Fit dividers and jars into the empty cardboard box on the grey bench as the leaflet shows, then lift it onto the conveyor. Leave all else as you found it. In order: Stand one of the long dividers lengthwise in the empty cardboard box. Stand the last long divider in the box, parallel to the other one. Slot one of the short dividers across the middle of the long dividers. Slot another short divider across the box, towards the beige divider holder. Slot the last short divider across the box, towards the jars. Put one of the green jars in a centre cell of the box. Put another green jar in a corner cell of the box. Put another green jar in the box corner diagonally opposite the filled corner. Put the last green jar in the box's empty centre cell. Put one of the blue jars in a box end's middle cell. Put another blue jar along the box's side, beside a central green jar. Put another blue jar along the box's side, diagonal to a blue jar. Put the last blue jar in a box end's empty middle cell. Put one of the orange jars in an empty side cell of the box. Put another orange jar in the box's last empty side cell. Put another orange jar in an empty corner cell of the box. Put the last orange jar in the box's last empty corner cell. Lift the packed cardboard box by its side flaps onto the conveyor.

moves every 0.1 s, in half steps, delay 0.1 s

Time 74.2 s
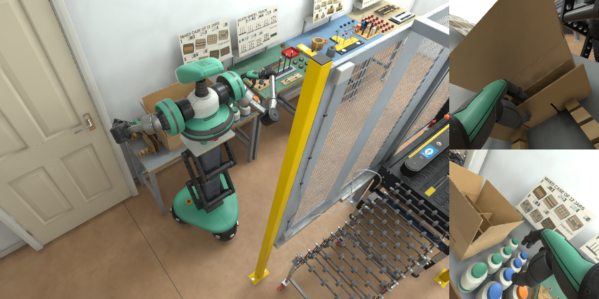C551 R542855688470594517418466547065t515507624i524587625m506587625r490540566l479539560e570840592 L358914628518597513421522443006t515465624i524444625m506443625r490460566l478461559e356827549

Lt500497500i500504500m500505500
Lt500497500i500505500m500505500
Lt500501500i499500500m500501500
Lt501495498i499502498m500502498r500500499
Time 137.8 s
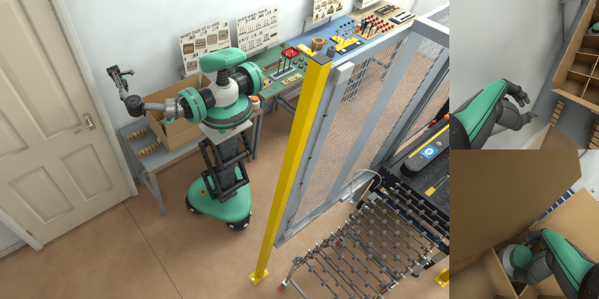C551 R409910624498600494458494409052t515513625i525581625m506580625r490543556l478542551e496840668 L338845655502597474509474404016t515469624i524438625m506437625r490460566l479461559e378798572

Rt500496500i499504500r500499502
Ri499501500m500502500r500498506l501498505
Rr500499504l501499503
R500494500r500499507l501499506
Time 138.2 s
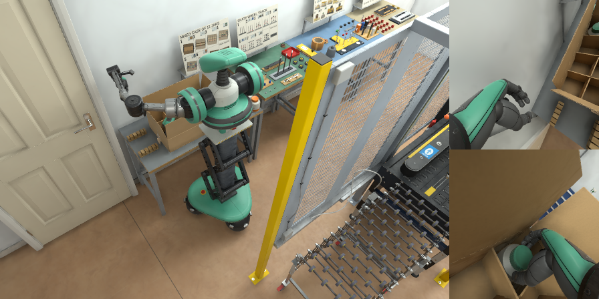C551 R409910624498600494458494409060t515509625i524584625m506584625r490541560l478540554e496840668 L338845655502597475509474404016t515469624i524438625m506437625r490460566l479461559e378798572

R500474502l500499504
R502448504r500499504l500499504
R510422516
R517404532e523464557
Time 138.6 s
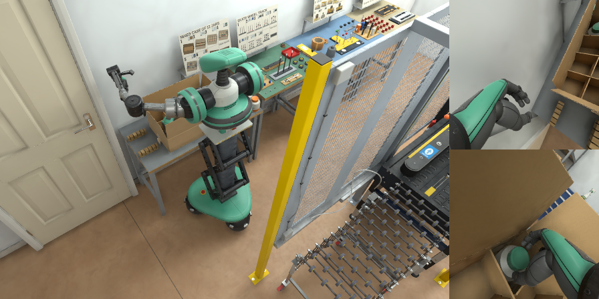C551 R410903625498600494458494409060t515509625i524584625m506584625r490540565l478539559e497837673 L338845655502597475509474404016t515469624i524438625m506437625r490460566l479461559e378798572

R525390553498500500500e530456565
R530386567498502498500t500497500i500503500m500503500e536454565
R538392579496512496500e552456565
R544400587496524494500
